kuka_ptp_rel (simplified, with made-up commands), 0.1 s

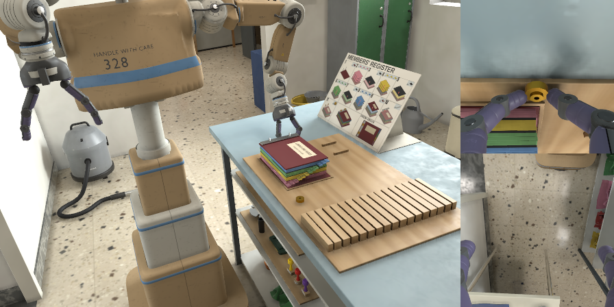R joints 126 7 -126 60 -84 46 44, 469 -217 394, 0 0 -100, 0 100 0, 126, tips 0 -74 146, 0 74 147. L joints 32 89 -131 111 39 -19 -10, 133 510 24, 46 2 -89, -5 100 0, 20, tips 0 18 146, 0 -19 147. Torso joints 651. Base. Camera 1310 -108 679, -85 26 -46, 34 93 -10

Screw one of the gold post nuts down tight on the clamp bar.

R: PTP_REL {A1 0.02, A2 0.06, A3 0.05, A4 0.09, A5 0.00, A6 -0.05, A7 0.04}
L: PTP_REL {A1 -0.02, A2 -0.01, A3 -0.02, A4 0.02, A5 0.06, A6 -0.01, A7 -0.03}
L: GRIP(3.7)
L: SET_thumb({thumb_x 0.0, thumb_y -1.1, thumb_z -0.5})
